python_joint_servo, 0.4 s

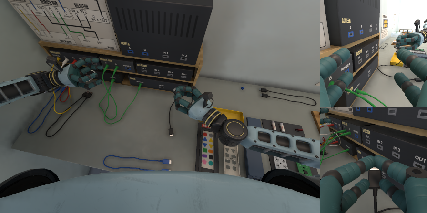R joints 20 69 -66 141 132 30 5, 410 -72 969, 76 63 -14, 64 -77 0, 0, tips 19 -4 129, 19 6 130, -19 15 130, -19 -13 130. L joints 77 69 -109 79 -164 -76 -34, 484 242 1006, 15 -98 9, -99 -15 1, 59, tips 19 38 131, 19 -38 131, -19 -38 131, -19 38 131. Torso joints 693. Base. Head 0 60. Camera 119 1 1376, 49 0 -87, 0 -100 0
right.servo_j([0.343, 1.211, -1.150, 2.456, 2.307, 0.528, 0.088])
right.gripper.move(0.000)
right.move_thumb(0.019, -0.004, 0.129)
right.move_index(0.019, 0.006, 0.130)
right.move_middle(-0.019, 0.015, 0.130)
right.move_ring(-0.019, -0.013, 0.130)
left.servo_j([1.345, 1.200, -1.903, 1.387, -2.857, -1.325, -0.594])
left.gripper.move(0.059)
left.move_thumb(0.019, 0.038, 0.131)
left.move_index(0.019, -0.038, 0.131)
left.move_middle(-0.019, -0.038, 0.131)
left.move_ring(-0.019, 0.038, 0.131)
torso.move(0.693)
base.move(0.000, 0.000, 0.000)
head.move(0.001, 1.052)

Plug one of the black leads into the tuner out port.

right.servo_j([0.346, 0.951, -1.241, 2.402, 2.418, 0.836, -0.149])
right.move_thumb(0.019, 0.016, 0.116)
right.move_index(0.019, -0.025, 0.107)
right.move_middle(-0.019, -0.019, 0.110)
right.move_ring(-0.019, 0.021, 0.109)
left.gripper.move(0.060)
left.move_thumb(0.019, 0.037, 0.131)
left.move_ring(-0.019, 0.037, 0.131)
